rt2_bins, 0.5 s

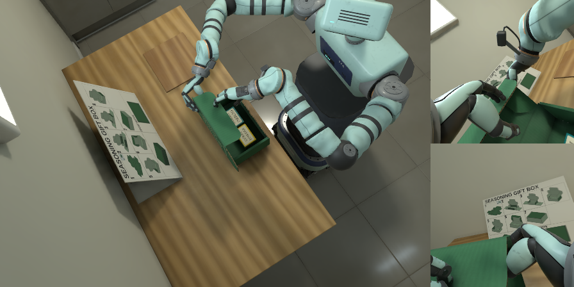R 664 -79 1069, 18 86 -48, 97 -23 -5, 2, tips 11 23 103, 17 36 103, 3 38 105. L 570 -33 1093, 37 -15 -92, -84 36 -40, 53, tips 12 -7 104, 18 -69 106, 3 -76 104. Base. Camera 786 450 2190, -9 -33 -94, -86 50 -9

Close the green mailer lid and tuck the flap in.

0 129 128 128 128 128 128 255 128 128 128 128 128 128 128 128 128 140 128 162 130 133 129 102 128 128 128 127 125 128 128 131 128 128 128 128
